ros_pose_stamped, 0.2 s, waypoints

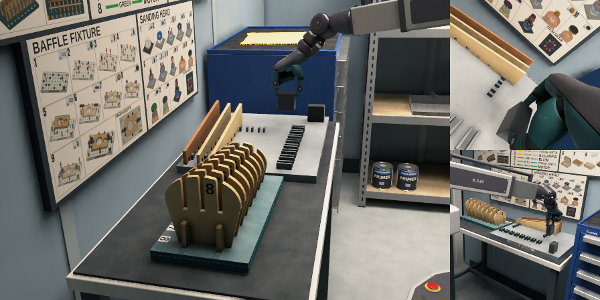R 674 -280 137, 0 0 -100, 99 -11 0, 26, tips 15 13 122, 15 77 123, 7 31 72, -8 28 67, -17 31 57. Base. Camera 625 1204 518, 16 -92 -36, -99 -15 -4
pose: {position: {x: 0.6742, y: -0.2800, z: 0.1373}, orientation: {x: -0.745, y: -0.667, z: 0.001, w: 0.001}}
gripper: {position: 0.0256}
thumb: {thumb_x: 0.0148, thumb_y: 0.0133, thumb_z: 0.1222}
index: {index_x: 0.0151, index_y: 0.0766, index_z: 0.1231}
middle: {middle_x: 0.0067, middle_y: 0.0313, middle_z: 0.0722}
ring: {ring_x: -0.0083, ring_y: 0.0278, ring_z: 0.0665}
little: {little_x: -0.0168, little_y: 0.0309, little_z: 0.0574}
base: {forward: 0.0000, left: 0.0000, turn_left: 0.000}

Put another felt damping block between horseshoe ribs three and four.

pose: {position: {x: 0.6841, y: -0.2318, z: 0.1458}, orientation: {x: -0.749, y: -0.662, z: 0.000, w: 0.002}}
gripper: {position: 0.0115}
thumb: {thumb_x: 0.0153, thumb_y: 0.0285, thumb_z: 0.1200}
index: {index_x: 0.0166, index_y: 0.0598, index_z: 0.1211}
middle: {middle_x: 0.0066, middle_y: 0.0314, middle_z: 0.0712}
ring: {ring_x: -0.0084, ring_y: 0.0279, ring_z: 0.0651}
little: {little_x: -0.0163, little_y: 0.0305, little_z: 0.0582}
base: {forward: -0.0004, left: 0.0000, turn_left: 0.000}
